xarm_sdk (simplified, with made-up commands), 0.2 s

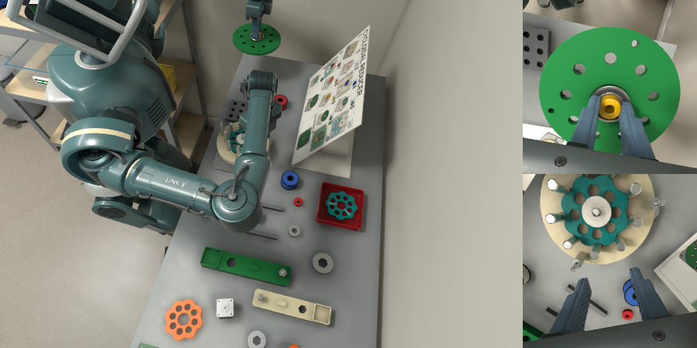R 393 -79 153, 0 0 -100, 79 61 0, 46. L 416 332 205, 0 -1 -100, 33 94 -1, 23. Base. Camera 330 -622 883, 7 50 -86, 100 -8 3
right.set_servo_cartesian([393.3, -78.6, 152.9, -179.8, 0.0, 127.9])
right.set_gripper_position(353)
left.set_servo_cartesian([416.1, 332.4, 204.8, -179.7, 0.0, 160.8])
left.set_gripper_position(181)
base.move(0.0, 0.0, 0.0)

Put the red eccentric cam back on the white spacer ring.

right.set_servo_cartesian([424.1, -117.2, 147.9, -179.8, 0.0, 125.4])
left.set_servo_cartesian([415.8, 332.3, 205.7, -179.7, 0.0, 160.8])
left.set_gripper_position(110)
base.move(-0.1, -0.1, 0.0)
